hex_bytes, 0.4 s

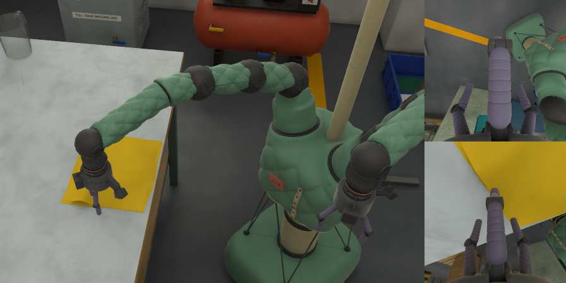R -274 1160 828, 0 100 0, 10 0 100, 71. L 352 982 640, 0 100 0, -64 0 77, 102. Camera 2027, 3 73 68, 100 -4 0

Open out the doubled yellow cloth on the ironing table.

81881F8CA7F380D80291C805802800800800802000
